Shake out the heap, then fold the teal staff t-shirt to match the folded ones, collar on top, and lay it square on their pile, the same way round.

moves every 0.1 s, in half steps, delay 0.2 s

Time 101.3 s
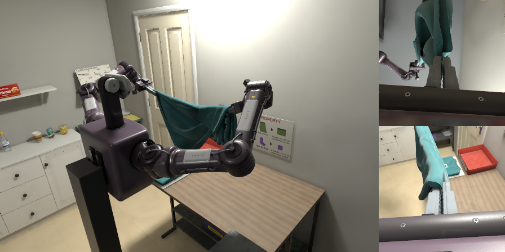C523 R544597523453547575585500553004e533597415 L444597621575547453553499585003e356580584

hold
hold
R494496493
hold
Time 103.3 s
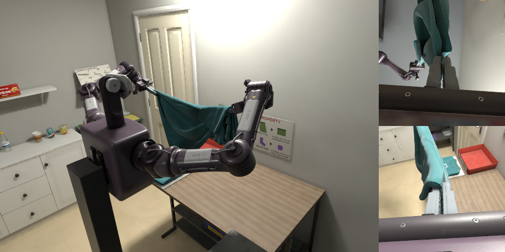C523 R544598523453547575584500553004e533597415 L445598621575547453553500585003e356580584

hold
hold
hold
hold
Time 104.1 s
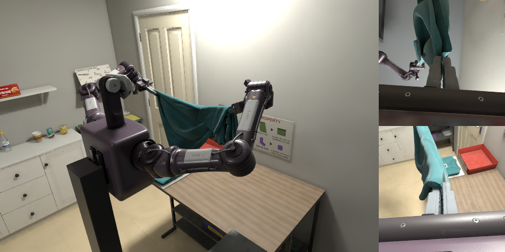C523 R544598523453547575584500553004e533597415 L445598621575547453553500585003e356580584

hold
hold
hold
hold
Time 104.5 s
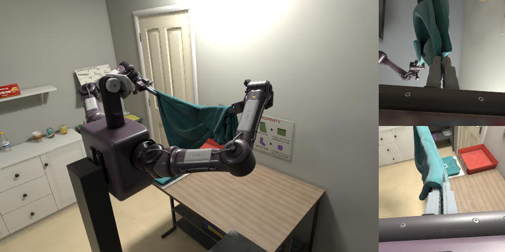C523 R544598523453547575585500553004e533597415 L445598621575547453553500585003e356580584

hold
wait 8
R494498489 L492498490
R485498479502502500500 L486498481500498498500
R476498462504504501500 L474498465499496496500
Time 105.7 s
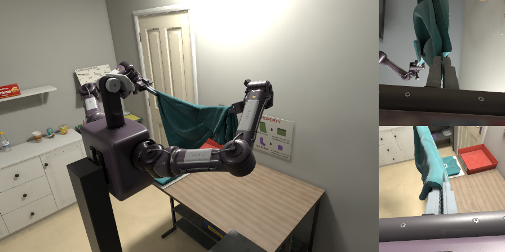C523 R544598523452547575584501554004e532598414 L445598621575547453553500585003e355581584

R464498446505506503500 L463498449497494495500
R458498435505508503500 L456498438497494495500
R457500431505508503500 L457502433497494495500
R466504436505508503500 L465504440497492495500
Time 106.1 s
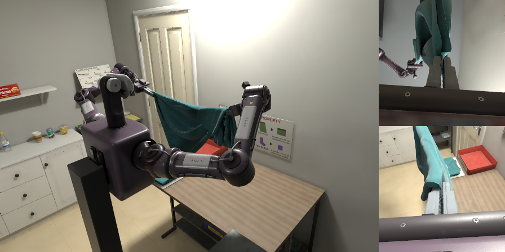C523 R539598514455544578587500550004e527605402 L439598613578544455550500587003e342595582

R474508444505508505500 L475508448497492495500
R484508454505508505500 L485510460495494497500
R494510462505506503500 L495512468498496498500e484538481
R502516469500504500500 L500520473500498502500e485520485
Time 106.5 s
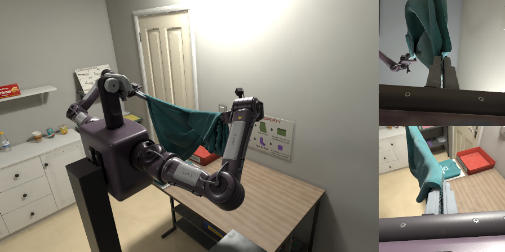C523 R531599501459540582590501544004e516612389 L432599600582539459545499589003e334613578

R504524472495502497500 L503532477503500505500
R507536474493498495500 L507540476504502507500
R509548474491498496500 L509552476504502509500
R511558475489500496500 L509562476504502509500
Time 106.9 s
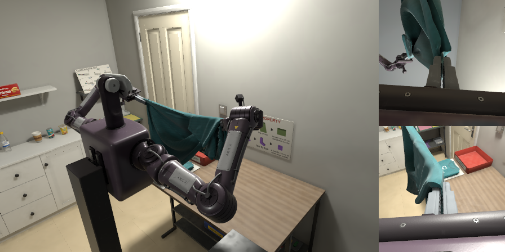C523 R532604495462541583591500542004e513614385 L433605595582542461544500590003e331617575

R511566475489498496500e495506497 L509568476506502509500
R511572475491498494500e493506495 L509572476506502509500
R511576475491500494500e490506492 L510574478504502509500
R512576477491500496500 L510574479504502507500
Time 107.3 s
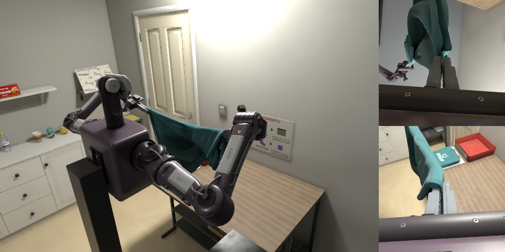C523 R535618489461548579590501544004e510616384 L435620590578549461545500589003e329621572

R512578477489498496500 L510574479504500507500
R514572481491498494500 L510568481506502509500
R514570481491498494500 L511566483506504511500
R512564481489496494500 L511564483506504511500
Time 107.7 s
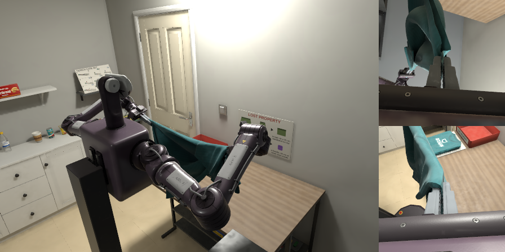C523 R538635485463555574589500545004e508615382 L438636586574555462546500589003e328622570

R512564481488494492500 L511562483506506511500
R513564483488494492500 L511560483508506510500
R511562483488494492500 L509562484508506510500
R510562481488494492500 L509562484506506511500
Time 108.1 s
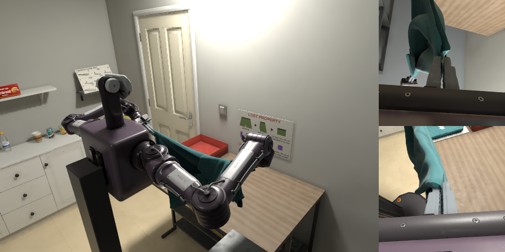C523 R541650481463563568588500548004e510614383 L442651582567563461550500587003e329619572

R510562481488494492500 L509562486506506511500
R511564483488492492500 L509560486508506510500
R513564485488492492500 L507562486508506510500
R513564485486494493500 L509562486509506512500
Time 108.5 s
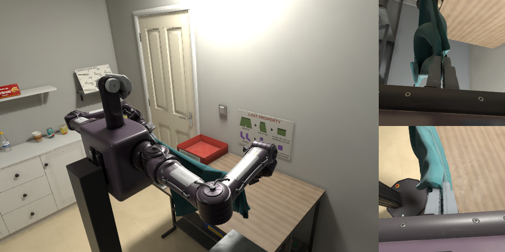C523 R544665477463571560585500553004e513613386 L444665579559571462554500584003e333615577

R511562485488494492500 L510560488506506511500
R509554486490494492500 L508554490506506509500
R508546488491496494500 L504546491506506509500
R504532491493496495500 L503532493505504505500
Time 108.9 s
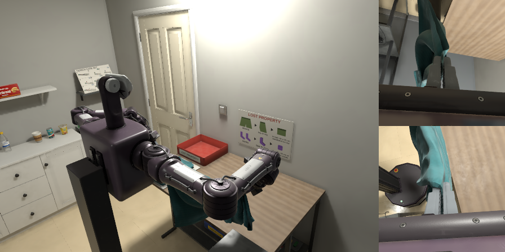C523 R547679474463578552582500558004e517613389 L447679576551578463559500581003e340611583

R501518494495498497500 L501518496503502503500
R497508497 L498508498
R498500498500500498500 L496500499
hold
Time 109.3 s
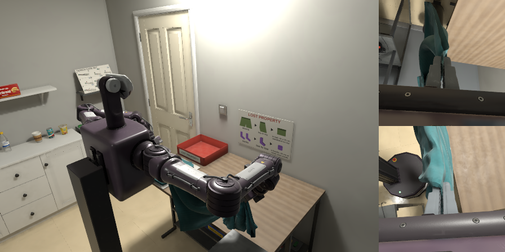C523 R549686473465581547580501559004e518613391 L448686575546581464561500579003e344609586

hold
hold
hold
R497498503 L498498502
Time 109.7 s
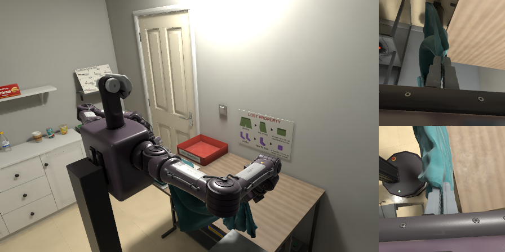C523 R549686473465581547580500559004e518613390 L448686575546581464561500579003e344609586

L497498503
R496498501
L496498501
hold
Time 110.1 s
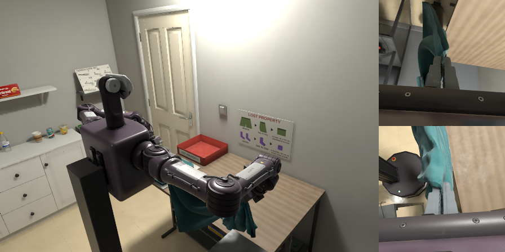C523 R549686473465581547580500559004e518613391 L448686575546581464561500579003e344609586

hold
hold
hold
hold
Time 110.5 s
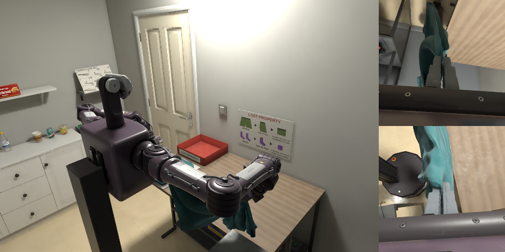C523 R548686473465581547580500559004e518613391 L448686576546581464561500579003e344609586

hold
hold
hold
hold
